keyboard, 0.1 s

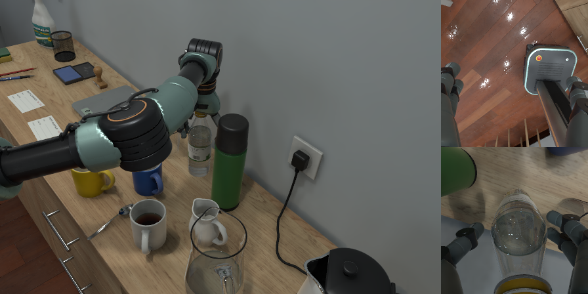R -7 628 792, 1 100 0, -91 0 42, 77, tips 0 -47 146, 12 47 147, -12 47 146. L -965 615 745, 0 100 0, 100 0 -6, 126, tips 0 75 145, 12 -74 147, -12 -74 147. Camera 755, 4 64 77, 100 -7 0

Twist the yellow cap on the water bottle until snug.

R> d1 f3
